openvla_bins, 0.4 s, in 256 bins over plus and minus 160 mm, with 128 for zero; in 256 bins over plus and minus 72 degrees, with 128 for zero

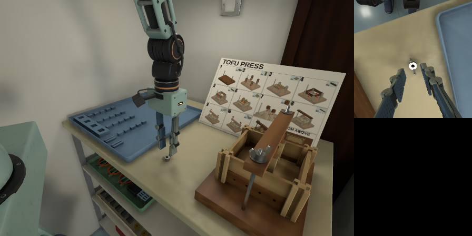R -29 84 543, -1 89 46, -75 -31 58, 36. Base. Camera 382, 2 -89 -46

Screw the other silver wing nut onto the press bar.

127 130 130 128 128 128 66 128 128 128
